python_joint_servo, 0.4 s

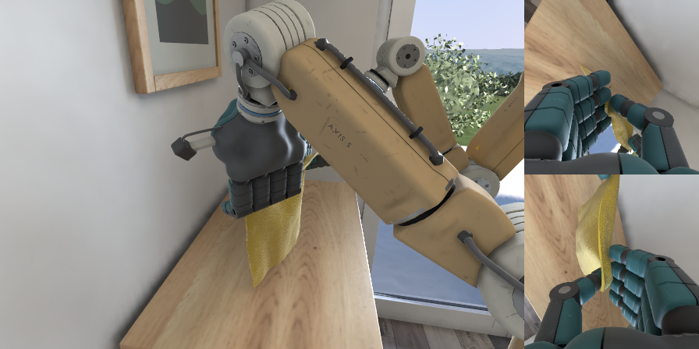R joints 21 3 130 8 -110 25, 538 -180 1207, 62 14 -77, 77 -27 57, 0, tips 0 -16 181, 43 7 184, 14 7 184, -14 7 184, -43 7 184. L joints 47 1 87 31 -107 161, 627 9 1202, 22 -47 -86, 62 -61 49, 0, tips 0 11 177, 43 -12 183, 14 -12 183, -14 -12 183, -43 -12 183. Torso joints 726. Camera 506 472 1423, 19 -91 -38, -98 -20 0
right.servo_j([0.358, 0.046, 2.277, 0.136, -1.920, 0.432])
right.gripper.move(0.000)
right.move_thumb(0.000, -0.016, 0.181)
right.move_index(0.043, 0.007, 0.184)
right.move_middle(0.014, 0.007, 0.184)
right.move_ring(-0.014, 0.007, 0.184)
right.move_little(-0.043, 0.007, 0.184)
left.servo_j([0.812, 0.013, 1.514, 0.540, -1.868, 2.807])
left.gripper.move(0.000)
left.move_thumb(0.000, 0.011, 0.177)
left.move_index(0.043, -0.012, 0.183)
left.move_middle(0.014, -0.012, 0.183)
left.move_ring(-0.014, -0.012, 0.183)
left.move_little(-0.043, -0.012, 0.183)
torso.move(0.726)

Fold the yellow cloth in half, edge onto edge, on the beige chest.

right.servo_j([0.351, -0.010, 2.182, -0.003, -1.851, 0.365])
right.move_thumb(0.000, -0.005, 0.176)
right.move_index(0.043, 0.002, 0.182)
right.move_middle(0.014, 0.002, 0.182)
right.move_ring(-0.014, 0.002, 0.182)
right.move_little(-0.043, 0.002, 0.182)
left.servo_j([0.815, -0.004, 1.406, 0.503, -1.768, 2.764])
left.move_thumb(0.000, 0.010, 0.177)
left.move_index(0.043, -0.011, 0.182)
left.move_middle(0.014, -0.011, 0.182)
left.move_ring(-0.014, -0.011, 0.182)
left.move_little(-0.043, -0.011, 0.182)
